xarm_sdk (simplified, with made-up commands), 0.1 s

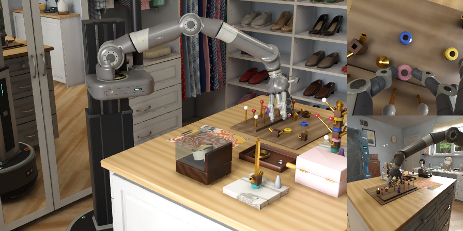R 373 755 63, 28 22 -93, 62 -78 0, 27, tips 0 -27 176, 30 110 169, 0 23 178, -30 107 169. Base. Camera 2210 -434 823, -89 30 -34, 33 94 -2
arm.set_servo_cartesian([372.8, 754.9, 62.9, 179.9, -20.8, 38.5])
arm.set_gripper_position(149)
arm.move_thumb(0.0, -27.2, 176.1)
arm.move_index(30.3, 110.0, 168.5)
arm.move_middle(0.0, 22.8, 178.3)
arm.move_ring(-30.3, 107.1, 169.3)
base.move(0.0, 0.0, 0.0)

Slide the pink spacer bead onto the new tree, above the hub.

arm.set_servo_cartesian([370.6, 754.9, 80.5, 179.6, -20.4, 40.1])
arm.set_gripper_position(64)
arm.move_thumb(0.0, -23.1, 175.0)
arm.move_index(30.3, 110.2, 168.4)
arm.move_middle(0.0, 17.9, 176.9)
arm.move_ring(-30.3, 108.6, 168.8)
base.move(0.1, 0.0, 0.0)
